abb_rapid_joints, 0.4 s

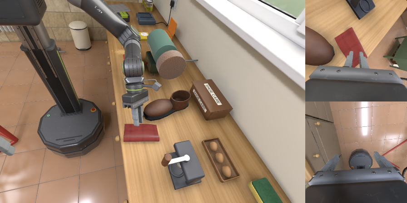R joints 57 -20 59 -6 -113 26, 598 47 1012, 0 0 -100, 0 -100 0, 110. L joints 3 48 101 43 -66 56, 527 473 937, 57 1 -82, 60 -69 40, 18. Torso joints 803. Camera 824 392 1436, -59 25 -77, 25 96 12
T_ROB_R: MoveAbsJ [57.0,-19.9,58.7,-5.8,-113.2,26.0], vmax, fine, tool0;
T_ROB_R: g_MoveTo 110.0;
T_ROB_L: MoveAbsJ [3.2,48.4,100.7,42.8,-65.8,56.1], vmax, fine, tool0;
T_ROB_L: g_MoveTo 18.3;
Set_torso [803.4];

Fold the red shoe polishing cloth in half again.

T_ROB_R: MoveAbsJ [57.0,-19.9,58.8,-5.8,-113.3,26.0], vmax, fine, tool0;
T_ROB_L: MoveAbsJ [16.1,49.8,81.8,56.7,-76.9,16.3], vmax, fine, tool0;
